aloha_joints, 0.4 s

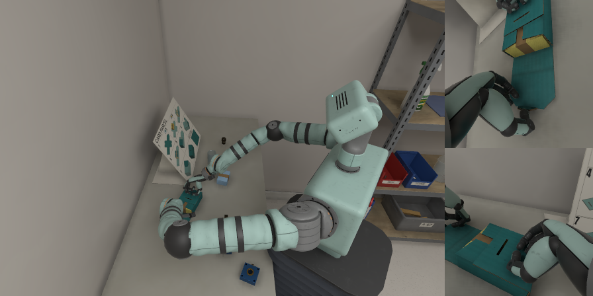R joints 83 15 -102 57 81 -13 73, 559 116 33, -16 54 -83, 96 29 0, 0, tips 16 30 88, 16 49 89, 6 37 61. L joints 74 62 -99 88 83 -39 33, 517 284 5, -15 18 -97, -86 46 22, 15, tips 15 -20 90, 14 -59 92, 5 -37 62. Torso joints 305. Base. Camera -22 689 958, 46 -64 -62, -80 -60 3
[1.298, 1.084, -1.734, 1.536, 1.451, -0.673, 0.578, 0.18, 0.015, -0.020, 0.090, 0.014, -0.059, 0.092, 0.005, -0.037, 0.062, 1.440, 0.269, -1.780, 1.003, 1.411, -0.233, 1.278, 0.00, 0.016, 0.030, 0.088, 0.016, 0.049, 0.089, 0.006, 0.037, 0.061, 0.305, 0.000, 0.000, 0.000]

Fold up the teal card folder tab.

[1.296, 1.064, -1.731, 1.533, 1.417, -0.674, 0.617, 0.18, 0.017, -0.022, 0.090, 0.014, -0.061, 0.092, 0.005, -0.037, 0.061, 1.433, 0.256, -1.785, 0.984, 1.434, -0.228, 1.252, 0.05, 0.015, 0.028, 0.090, 0.015, 0.051, 0.091, 0.005, 0.037, 0.061, 0.305, 0.000, 0.000, 0.000]
